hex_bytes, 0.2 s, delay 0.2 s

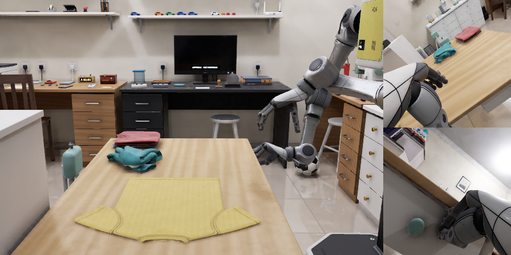R 263 530 1535, -80 60 2, -60 -80 1, 0, tips 17 44 134, 25 52 135, 6 49 133, -11 55 132. L 301 304 1259, -6 100 8, 99 7 -9, 104, tips 9 10 133, 25 -112 135, 7 -113 135, -11 -113 131. Base. Camera 1222, 0 24 97, 100 0 0

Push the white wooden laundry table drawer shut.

7F37E17D081B803802FFC800800800800800800800800800800800800800800800800800800000800800800800800800800800800800800800800800800
